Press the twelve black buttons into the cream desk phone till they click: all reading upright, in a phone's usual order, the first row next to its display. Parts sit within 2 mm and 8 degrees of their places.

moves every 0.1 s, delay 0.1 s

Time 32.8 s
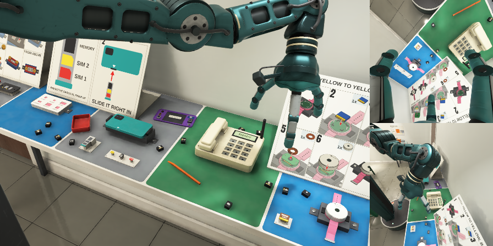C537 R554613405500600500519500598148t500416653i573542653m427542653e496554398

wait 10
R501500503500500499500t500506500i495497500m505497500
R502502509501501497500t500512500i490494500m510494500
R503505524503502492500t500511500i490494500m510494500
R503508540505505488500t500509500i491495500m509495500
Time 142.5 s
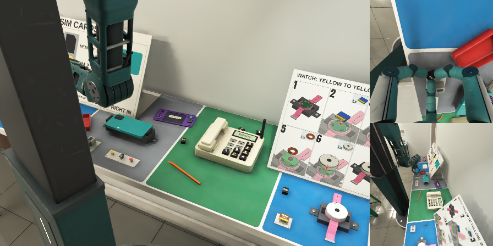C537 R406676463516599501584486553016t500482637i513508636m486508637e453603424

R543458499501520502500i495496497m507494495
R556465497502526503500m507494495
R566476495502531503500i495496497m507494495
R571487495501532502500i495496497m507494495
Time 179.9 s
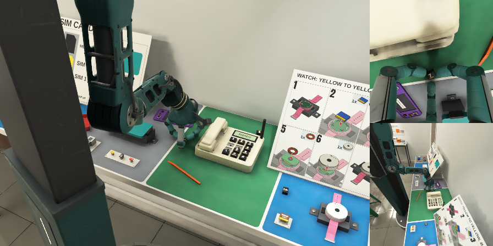C537 R496681464500600500407500463025t500480637i518511637m481511636e459603398

Rt500503500i495497500m504498500
Rt500504500i495497500m504498500
Rt500504500i495497500m504498500
Rt500500499i499499499m501499499
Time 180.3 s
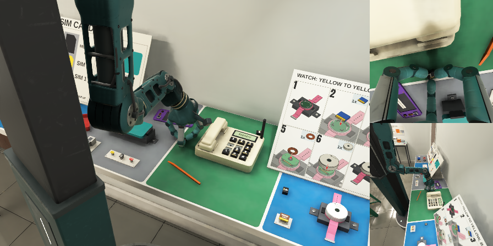C537 R496681464500600500407500463016t500484637i513508637m485509637e459603398

Rt500502497i496498496m504498497
Rt500504495i493496494m507496494
R500500500t500506496i493496495m508495494
Ri494497496
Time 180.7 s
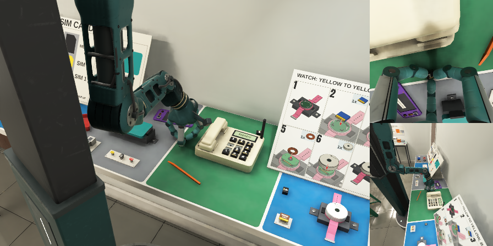C537 R496681464500600500407500463015t500483636i511506636m485509636e459603398

Ri496497497
hold
hold
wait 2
R500496500
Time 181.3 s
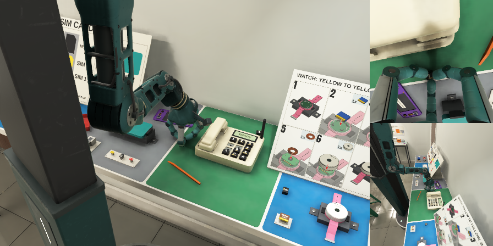C537 R496681464500600500407500463014t500483636i510506635m485509636e459603398

R500490499500501500500
R501479499500505500500t500506496i496498498m508494494
R503468499500510500500m508494494
R505460499500520500500m508494494
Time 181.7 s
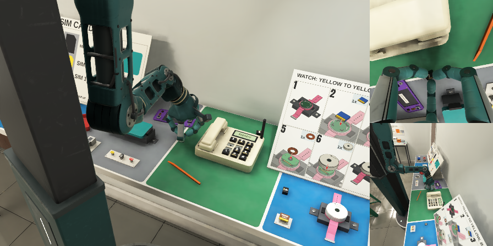C537 R496675463500600500405500468014t500483637i510506635m485509636e459603397

R507459497500530500500i497498498m507494494
R509466496500538500500i497498498m507494494
R510477496500543500500i497498498m507493494
R511488495502546500500i497498498m507493494
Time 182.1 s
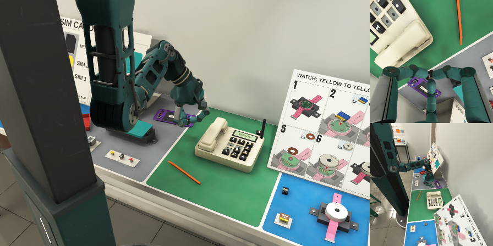C537 R499659462501600501401500512014t500483637i510506635m485509636e460603400

R511496494504547498500i497498498m507493494
R511500493509546496500m507493494
R511501493514546494500m507493494
R510501492518545494500m507493494
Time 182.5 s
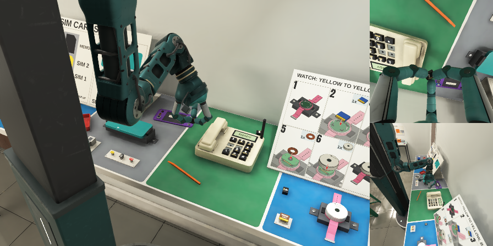C537 R504658460507599510430498571014t500483637i510506635m485509636e461604406

R510500493521545494500i498498499m507493494
R510500493522544496500i498498499m507492494
R511500494522544498500t500507495i498498499m507492493
R511500494522543502500i498498499m507492493
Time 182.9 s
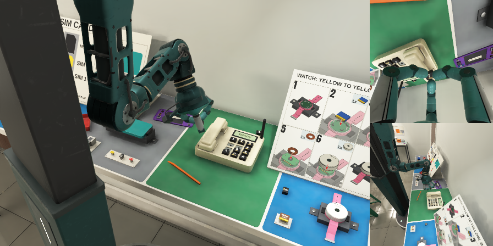C537 R509658457527592528485475596014t500483637i510506636m485509636e458604402

R510501494521542505500i498498499m507492494
R510501494521540507500t500506496i498498499m507492494
R511500494520540509500i498498499m507492494
R511500494518540511500i498498499m507492494
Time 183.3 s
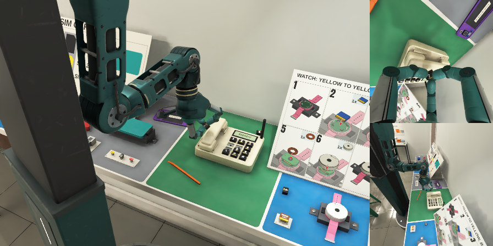C537 R513658455540585535542449575014t500483636i510506636m485509636e453603400

R511499494517539513500i499498498m507492493
R511500495516539515500m507492493
R512500495515539517500m507492493
R513500495512540519500i499499499m507492493
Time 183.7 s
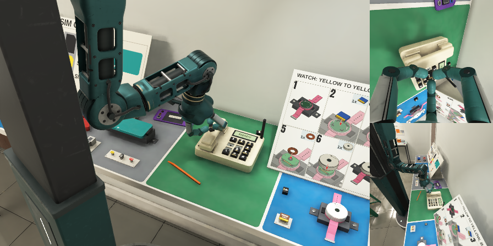C537 R518658452543585531582449525014t500483636i510506636m485509636e451603404

R513499495509541521500i499499500m507492494
R513499496506542523500i499499500m507492494
R513499496503543523500i499499500m507492494
R513499495500544523500i499499499m507492493
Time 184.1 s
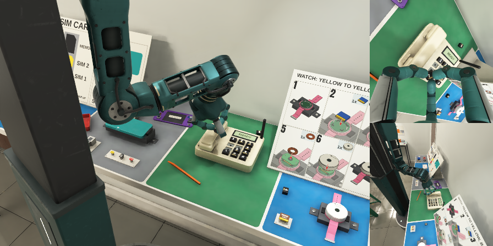C537 R523657450531593520591477466014t500483637i510506636m485509636e458604409

R513500495498545523500i499499499m507492493
R512500495497545520500i500499499m507492494
R512502495497545516500t500507495i500499499m507492494
R510508495498542511500i500499499m507492494
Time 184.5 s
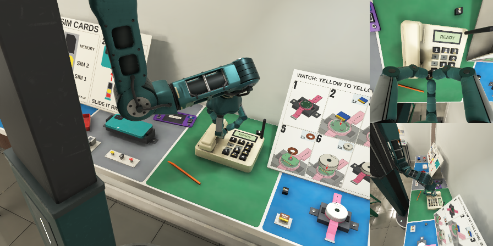C537 R528658448508600504555499417014t500483637i510506636m485508636e469604413

R508516495498538506500i500499500m507492494
R505522496499528503500i500499500m507492494
R503524497499517501500i500499500m507492494
R502519498500509499500t500506496i494497495m507493495
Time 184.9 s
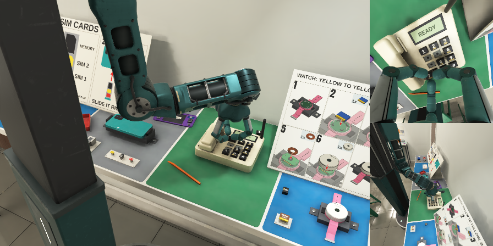C537 R531665446499600501510501401014t500483637i510506636m485509636e469604413

R501511500m507493495
R500505500t500505496i498499498m505494496
Ri499499499m505494496
Rm505494496
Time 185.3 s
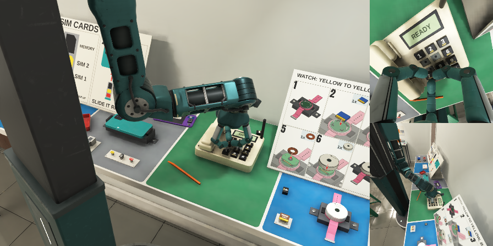C537 R531669446500600500505500400014t500483637i510506635m485509636e468604413

Rm505494496
Rt500505497m505494496
R500502500m505494496
R501504500m505494496
R501505500m505494496
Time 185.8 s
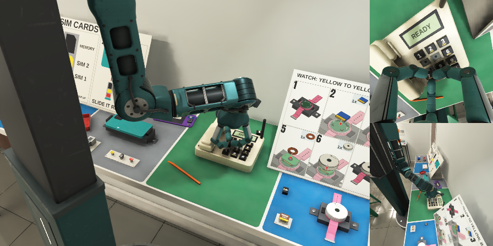C537 R531669446501600500506500400014t500483636i510506635m485509636e468604413

R501504500m505494496
R501504500m505494496
Rm505494497
R501502500m505494497
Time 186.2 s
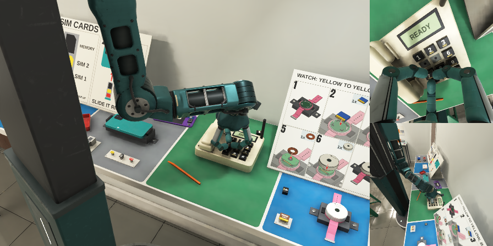C537 R531671446501600500506500400014t500483636i510506635m485509636e468604413

R500503500m505494496
R500503500m505494496
R500503500i499499499m505494496
R500503500i499499499m505494496
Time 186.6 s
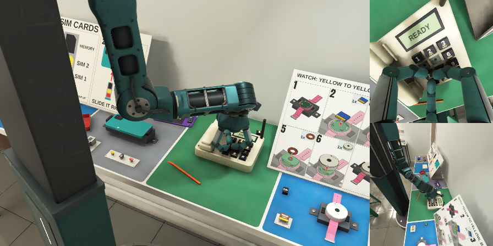C537 R532672446501600500506500400014t500483636i510506635m485508637e469604413

R500500500t500506496i498498498m505494495
Ri498498498m506494495
Ri498498498m506494495
Ri498498498m506494495
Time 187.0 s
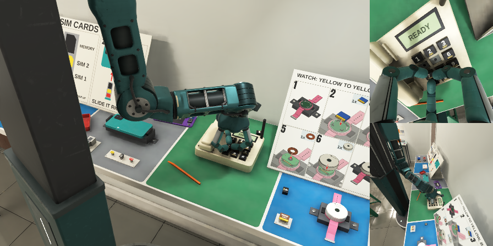C537 R532672446501600500506500400014t500483637i510506635m485508636e469604413

Ri498498498m505494495
Ri498498498m506494495
Rt500505497m505495496
Rt500502499i499499500m502498499
Rt500499500i501500500m499500500
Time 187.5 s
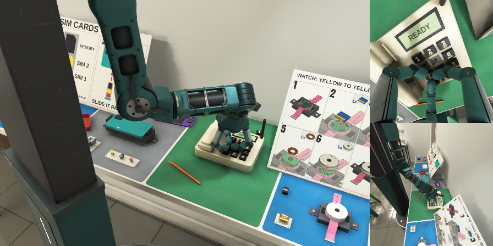C537 R532673446501600500506500400014t500483637i510506635m485508636e469604413

Ri501501500
Rt500498500i502501500m498501500
Rt500496500i504503500m497502500
Rt500497500i506503500m497502500
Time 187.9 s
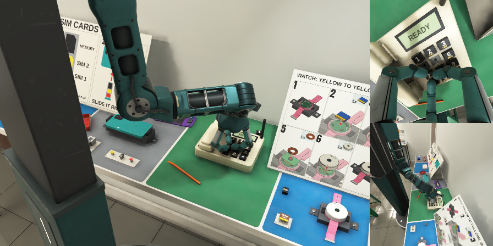C537 R532672446501600500506500400015t500482637i511506635m485509636e469604413

hold
hold
R500499500
R500498500
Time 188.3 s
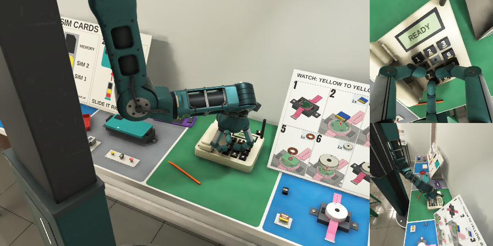C537 R532672446501600500506500400024t500479637i516509635m482510636e469604413

R500497500i501500501
R500496500m501500500
R500497500
hold
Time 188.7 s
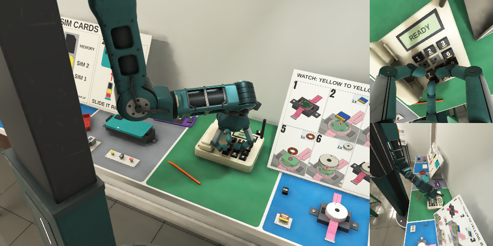C537 R532672446501600500506500400024t500479637i517510636m482511636e469604413

hold
Rt500505500i497498500m503498500
R499500501i496498500m508495500
R498500501t500505500i496498500m504498500
R497500501t500504500i496498500m504498500
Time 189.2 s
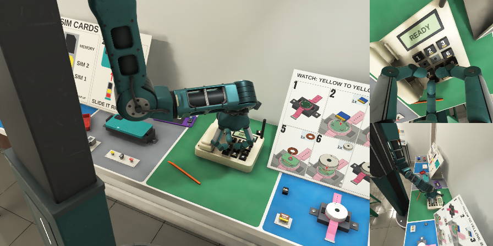C537 R532671446501600500506500400018t500483637i515509636m485509636e469604413

R498500501t500504500i496498500m503498500
R499502501t500504500i496498500
R500504500t500501499i498499499m502499499
R500505500t500501500i499500500m501500500
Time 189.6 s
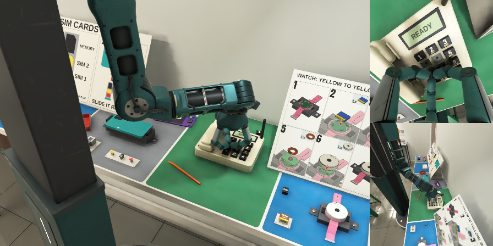C537 R531671446501600500506500400008t500487637i511506636m490506636e468604413

R500504500t500501499i498499499m502499499
R500504500t500504498i496497497m505497497
R500505500t500505497i493496495m507496495
R500506500m507496496
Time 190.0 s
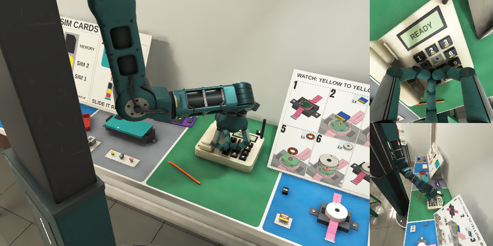C537 R531673446501600501506501400004t500489635i509505635m491505635e468604413

R500506500499500501500m505497497
R499506500i496498499m504498499
R500507500m503498499
R501500500500500500500t500501500i497498499
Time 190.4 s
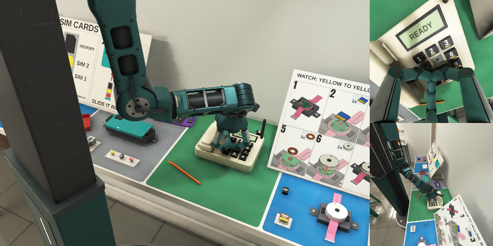C537 R531673446500600500506500400000t500492633i507504633m494504633e469604413

R500500500
Rt500502500
Ri496498498
hold
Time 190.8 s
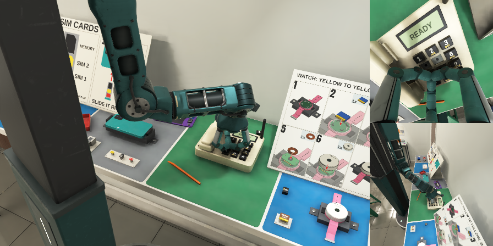C537 R531673446500600500506500400000t500492634i507504634m494504634e468604413

hold
Rt500502499
Rt500501500i498499499m502499499
Rt500495501i503502501m496502501
Rt500489502i509505502m490505502
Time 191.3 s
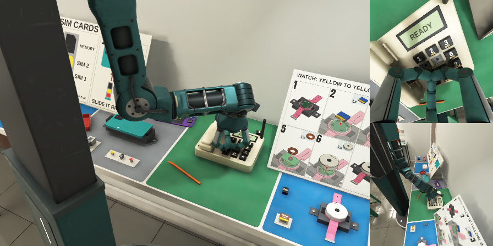C537 R531673446501600500506500400000t500492634i507504634m494504634e468604413

Rt500488502i511506502m489506502
Rt500489503i511507503m491505503
Rt500492502i509505502m493504502
Rt500498501i508505503m494504503
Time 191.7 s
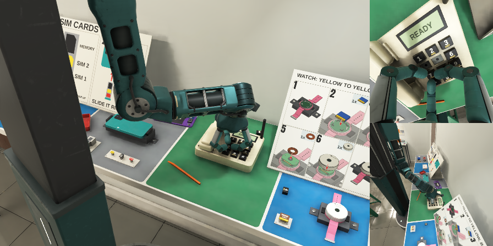C537 R531673446501600500506500400018t500480636i514508635m486508634e468604413

Rt500501500m494504503
R499499500
R498495500m495503503
R495486509500503500500i503502502
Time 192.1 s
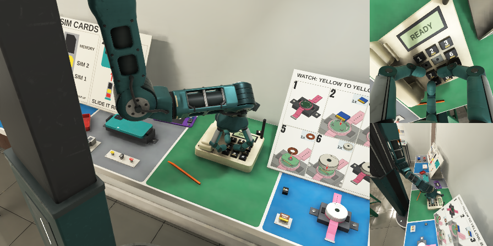C537 R531673446501600500506500400027t500479637i520511636m482511636e468604413

R491475523500506499500t500499499i499500500m499500500
R486476542500510497500t500498499i498499499m501499499
R483485559500514495500t500498500
R490493563501518494500
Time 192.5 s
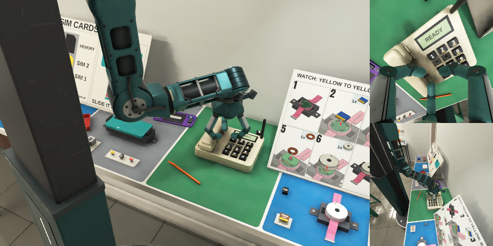C537 R528665455502600500497500400031t500478636i521512637m479512637e465604412

R504497557502520493500
R525498539503521493500
R546498520503521493500
R561501502503520493500
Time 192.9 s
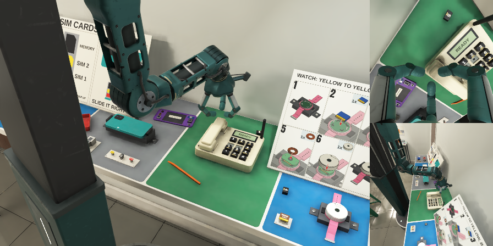C537 R529663478511599499471502404030t500477637i520512637m480512637e469604417

R566505491503517493500
R556512487503513495500
R540521489502508496500
R522527491500504498500
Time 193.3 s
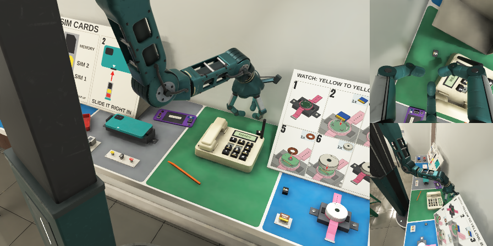C537 R554665476519598499449509415030t500477637i520512637m480512637e481602424

R511529493
R504524496500500499500
R502514498
R500506499
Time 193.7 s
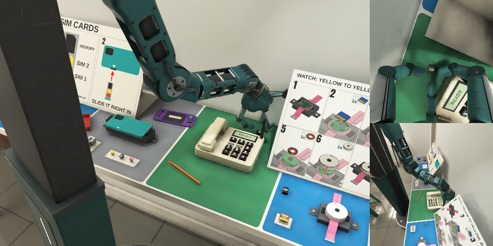C537 R560676474520598499446510417030t500477637i520512637m480512637e486600426

R500502499
hold
hold
hold
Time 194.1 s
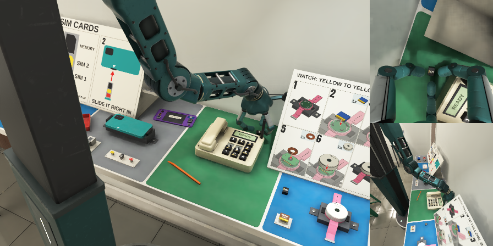C537 R560677474521598499446510416030t500477637i520512637m480512637e486600426

R500501500
R500503500
R500505500
R500506500
R500506500
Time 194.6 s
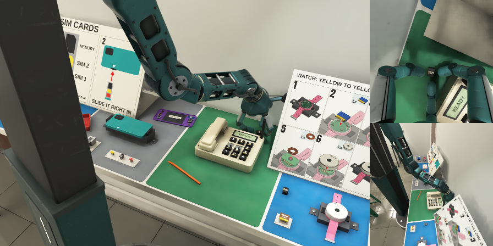C537 R560679473521598499446510416030t500477637i520512637m480512637e487600426

R500506500
R500505500
R500503500
R500501500
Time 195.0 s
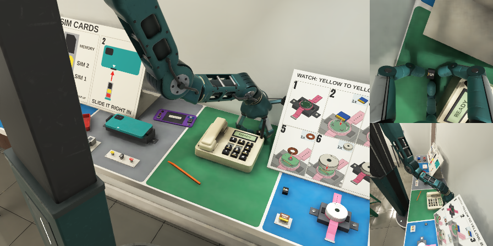C537 R560681473521598499446510416030t500477637i520512637m480512637e488599427

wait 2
Rt500505500i496497500m505497500
hold
Ri496497500
Rt500504500i495497500m505497500
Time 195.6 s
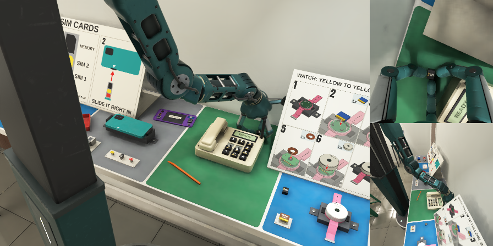C537 R560681473521598499446510416022t500481637i517510637m484510637e488599427

Rm505497500
Rt500504500i495497500m505497500
Rt500499499i499500499m505497499
R500501500t500501498i497498498m502499498
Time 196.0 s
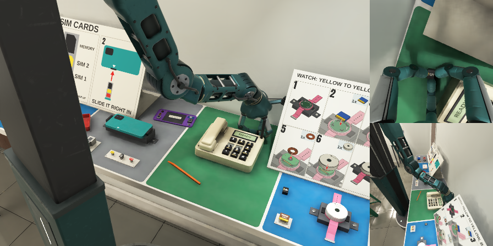C537 R560681473521598499446511416015t500483638i515508638m488507638e488599427

Rt500504497i494497496m505497496
Rt500507496i492495495m506497495
Ri492495494
hold
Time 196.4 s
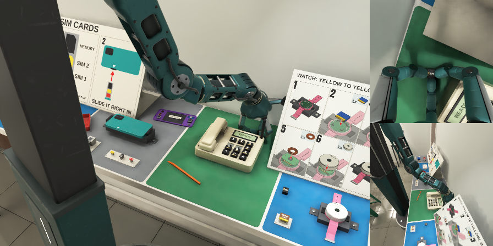C537 R560681473521598499446511416014t500483637i514508637m489506636e488599427

Ri492495494
Ri492495494
Ri492494494
R500499500
R500498500
R500496501
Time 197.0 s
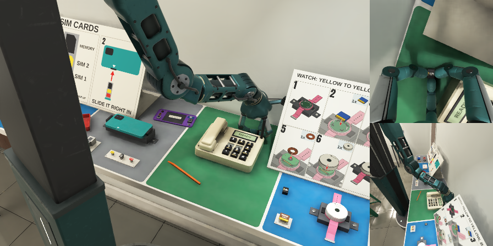C537 R560681473521598499446510416013t500483637i514508637m490506636e488599427

R500494501i492494493m504497497
R499491501i492494493m504497497
R498489502i492494493m504497497
R496482504i492493493m504497497
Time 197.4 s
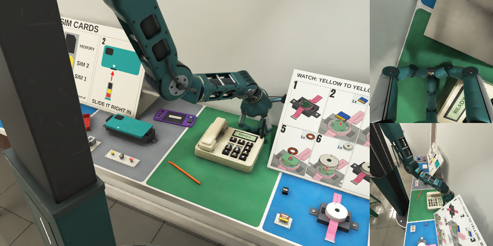C537 R560679474521598499446510416013t500483637i514508637m490506635e487600426

R494473505i492493493m504497497
R491463503t500507495i492493493m503497497
R488456497i492493493
R482454485i492493493m503497498
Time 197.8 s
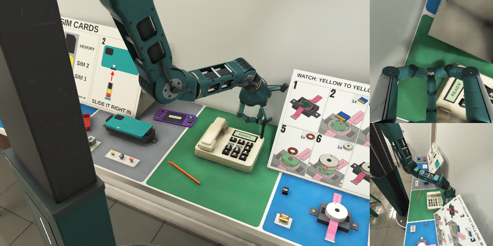C537 R558668475521598499446511416013t500483637i514508637m490506635e482601424

R476456469500499500500i492493493m503497498
R471463454i492492493m503497498
R469472444499498501500i492492493m502497498
R472482438499498501500i493492493m502497498
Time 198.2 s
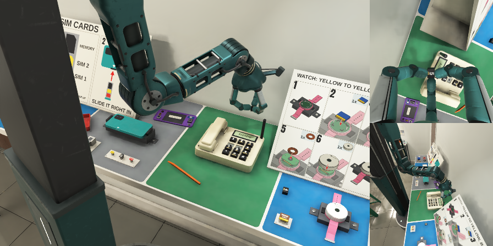C537 R548650464522598500447512416013t500483637i514508637m491505635e470604416

R480492435499498501500i493492493m502498499
R489498433499498501500i493492493m502498499
R498501433499498500500i493492493m502498499
R504502436i493492493m501498499
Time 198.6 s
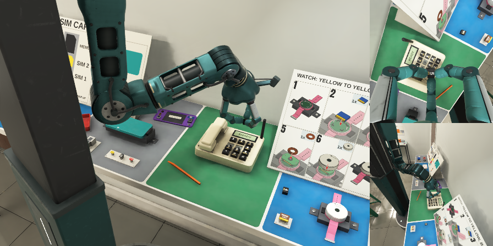C537 R539645438521598500449511414013t500483637i514508637m491505635e455604410

R507503442499499500500i493492493m501498499
R507508454i493492493m501498499
R506515470499499501500i493492493m501498499
R503524484i493491493m501498500
